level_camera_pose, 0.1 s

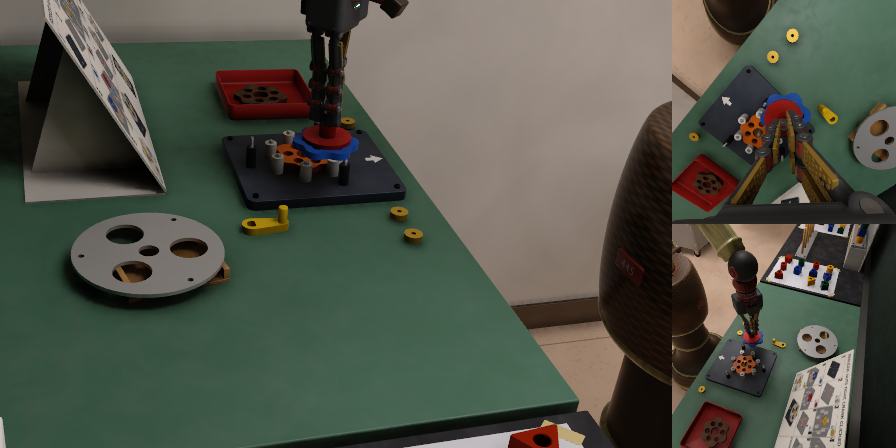R 38 546 1231, 0 100 0, -44 0 -90, 9. Camera 693, 4 51 86, 100 -9 0
R510636558500600500456500410009

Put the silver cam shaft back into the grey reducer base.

R505636570499600500458500409000
